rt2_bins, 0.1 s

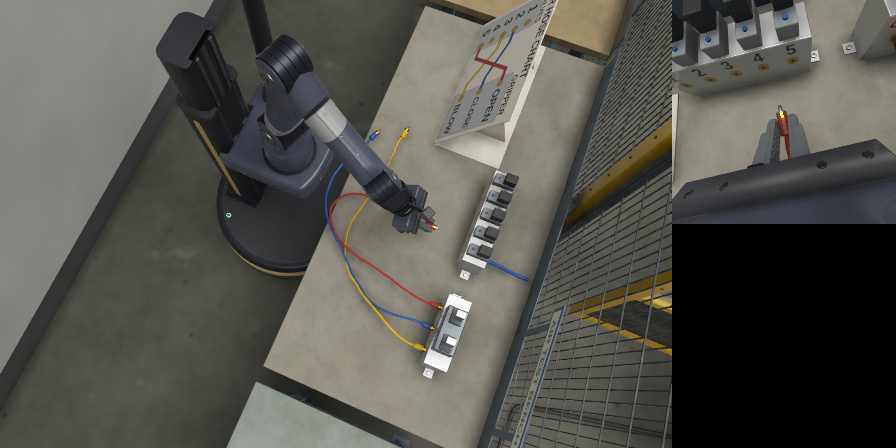R 522 -104 937, 58 8 -81, 12 -99 -1, 14. Base. Camera 502 -540 2292, -14 24 -96, 91 41 -3

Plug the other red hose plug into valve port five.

0 136 123 127 129 127 123 254 128 128 128
